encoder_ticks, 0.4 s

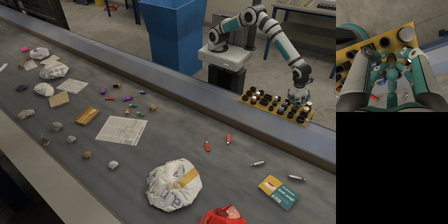R joints -73 47 77 15 56 47, 201 637 206, -20 8 -98, 94 30 -17, 30, tips 0 -31 147, 29 -9 147, 11 14 148, 13 -17 93, -17 -6 148. Torso joints 796. Base. Camera 1488 843 1189, -53 -53 -66, -65 76 -8
1222,2584,2919,2221,2690,2587,30,0,-31,147,29,-9,147,11,14,148,13,-17,93,-17,-6,148,796,0,0,2048

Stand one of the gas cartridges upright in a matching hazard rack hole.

1222,2584,2919,2221,2689,2587,48,0,-51,147,41,-14,147,16,21,147,13,-17,94,-25,-9,147,796,0,0,2048
